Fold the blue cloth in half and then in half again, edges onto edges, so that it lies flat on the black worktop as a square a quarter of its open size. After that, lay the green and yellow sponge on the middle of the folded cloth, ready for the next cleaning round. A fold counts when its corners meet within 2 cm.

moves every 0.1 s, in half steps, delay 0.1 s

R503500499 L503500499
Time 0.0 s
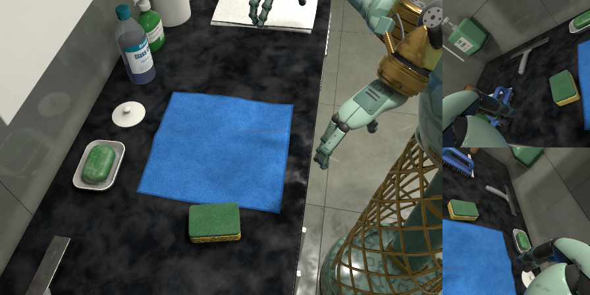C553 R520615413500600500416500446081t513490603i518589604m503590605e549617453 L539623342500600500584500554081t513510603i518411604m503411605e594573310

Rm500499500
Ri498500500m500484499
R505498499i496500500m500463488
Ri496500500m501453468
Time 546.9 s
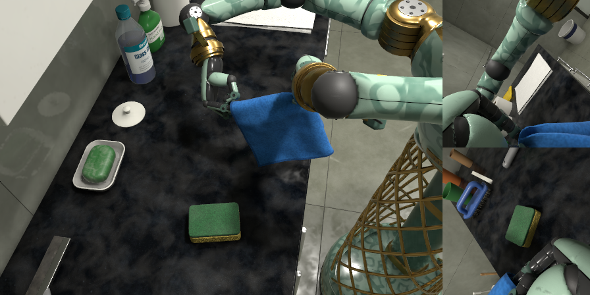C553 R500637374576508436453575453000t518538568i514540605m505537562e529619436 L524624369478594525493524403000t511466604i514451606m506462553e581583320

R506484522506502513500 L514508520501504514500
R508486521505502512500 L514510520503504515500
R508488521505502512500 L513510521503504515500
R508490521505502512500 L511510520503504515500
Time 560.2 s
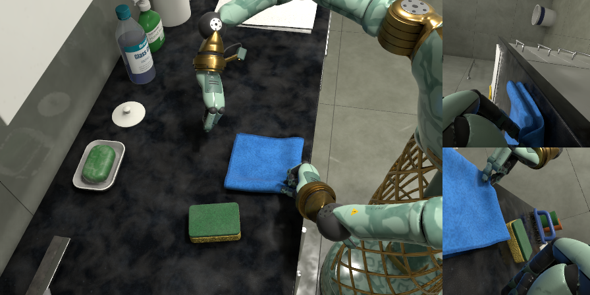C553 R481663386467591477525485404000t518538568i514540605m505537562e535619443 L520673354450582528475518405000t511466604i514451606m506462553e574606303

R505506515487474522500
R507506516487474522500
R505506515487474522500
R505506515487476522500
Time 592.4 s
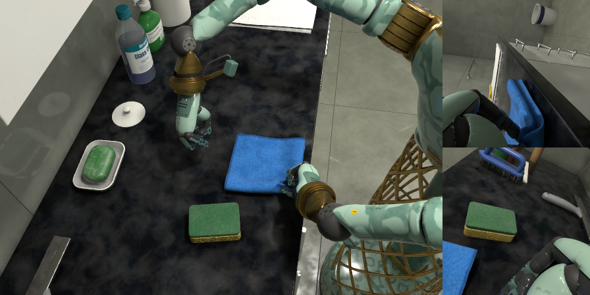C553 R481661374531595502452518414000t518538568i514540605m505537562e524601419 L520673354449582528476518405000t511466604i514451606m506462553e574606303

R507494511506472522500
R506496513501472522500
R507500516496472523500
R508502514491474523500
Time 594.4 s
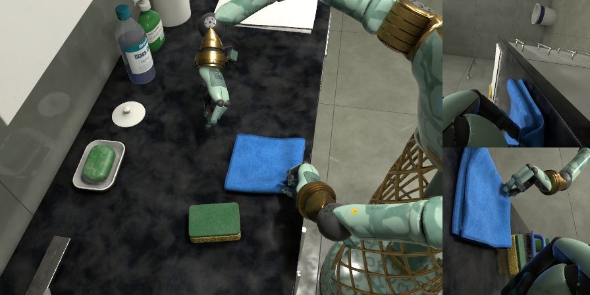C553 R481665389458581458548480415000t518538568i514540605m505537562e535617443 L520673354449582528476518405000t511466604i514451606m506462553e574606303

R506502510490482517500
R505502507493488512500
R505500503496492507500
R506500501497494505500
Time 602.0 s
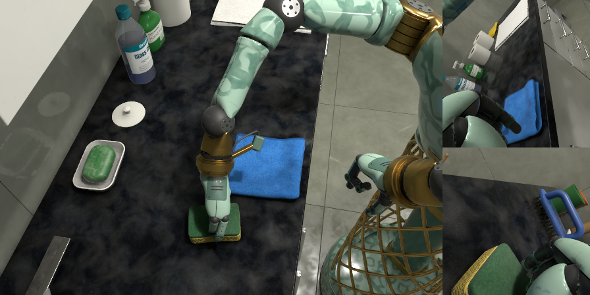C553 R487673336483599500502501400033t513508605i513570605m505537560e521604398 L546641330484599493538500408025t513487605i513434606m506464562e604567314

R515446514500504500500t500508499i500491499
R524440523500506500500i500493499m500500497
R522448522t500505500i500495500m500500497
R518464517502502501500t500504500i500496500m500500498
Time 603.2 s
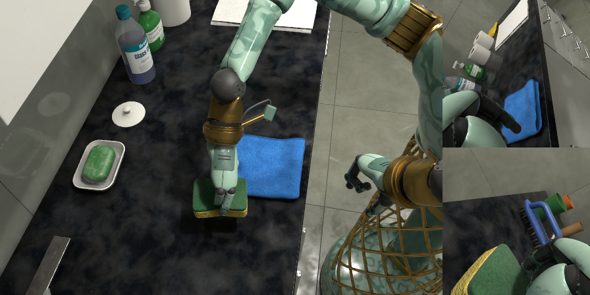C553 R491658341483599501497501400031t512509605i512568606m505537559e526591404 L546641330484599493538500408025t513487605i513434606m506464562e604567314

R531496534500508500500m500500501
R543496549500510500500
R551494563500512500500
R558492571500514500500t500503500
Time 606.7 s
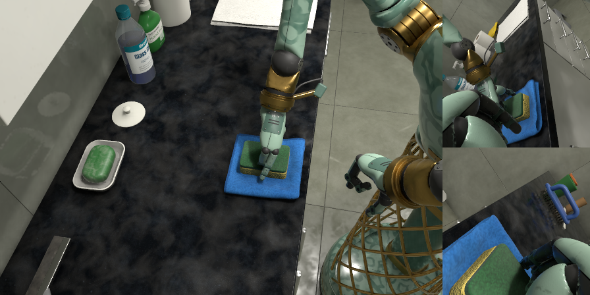C553 R512670370484599505477501403053t513495604i512584605m505537562e536578411 L546641330484599493538500408025t513487605i513434606m506464562e604567314

Re506492443
Re507494432
Re509500424
Re513506419
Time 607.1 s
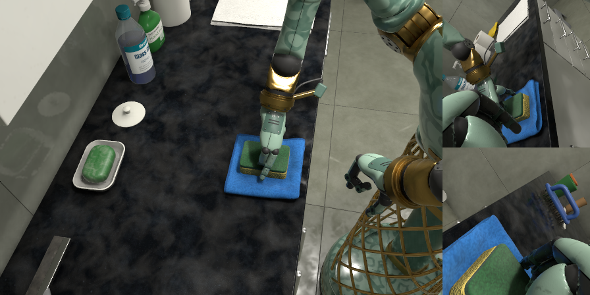C553 R512670370484599505477501403053t513495604i512584605m505537562e538576399 L546641330484599493538500408025t513487605i513434606m506464562e604567314

Re514514418
R503498499e515518423
R503482499e522504455
R504460500e531482490
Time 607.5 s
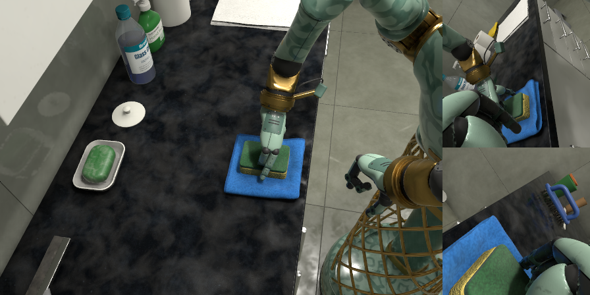C553 R512670370484599505478501403053t513495604i512584605m505537562e542577382 L546641330484599493538500408025t513487605i513434606m506464562e604567314

R505440503e543466509
R506428506e554462515
R515422514e564464514
R525422521
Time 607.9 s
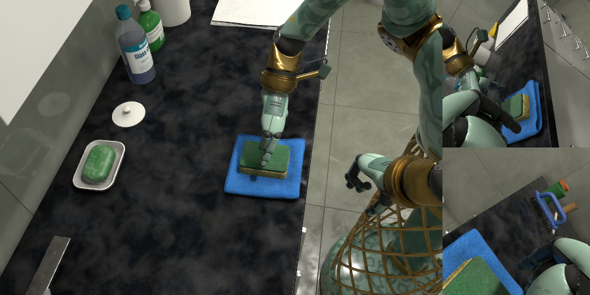C553 R513656370484599505477501403053t513495604i512584605m505537562e552570383 L546641330484599493538500408025t513487605i513434606m506464562e604567314

R533428526
R536436530
R530452527e546494497
R521468519e526504483
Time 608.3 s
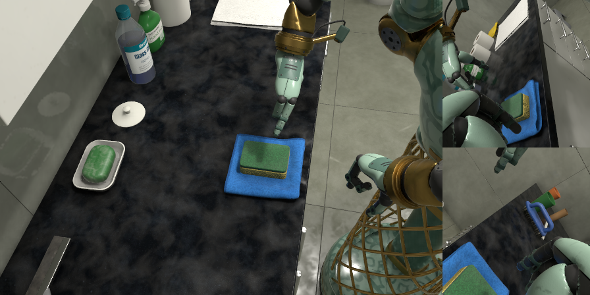C553 R519641377483598505477501403053t513495604i512584605m505537562e568564386 L546641330484599493538500408025t513487605i513434606m506464562e603567314

R511484509e507506483
Re498504492
hold
hold
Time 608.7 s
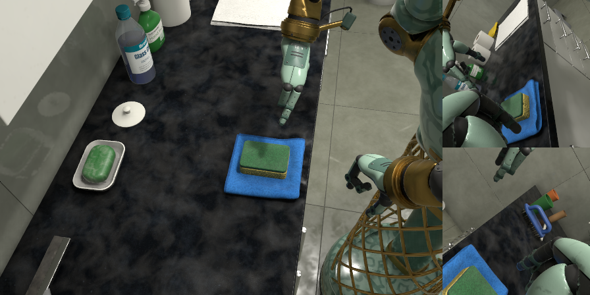C553 R521638378484599505477501403053t513495604i512584605m505537562e572565383 L546641330484599493538500408025t513487605i513434606m506464562e603567314

R504500500
hold
hold
hold
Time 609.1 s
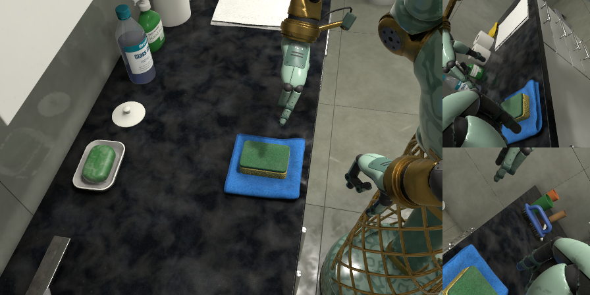C553 R521638378484599505477501403053t513495604i512584605m505537562e572565383 L546641330484599493538500408025t513487605i513434606m506464562e603567314

hold
hold
hold
hold
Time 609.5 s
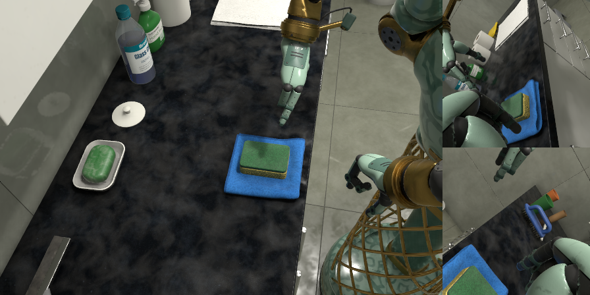C553 R521638378484599505477501403053t513495604i512584605m505537562e572565383 L546641330484599493538500408025t513487605i513434606m506464562e603567314

hold
hold
hold
hold
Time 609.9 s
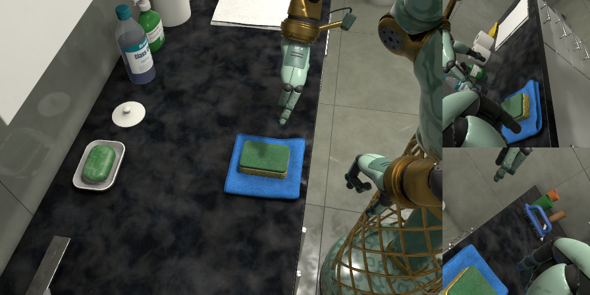C553 R521638378484599505477501403053t513495604i512584605m505537562e572565383 L546641330484599493538500408025t513487605i513434606m506464562e603567314

done
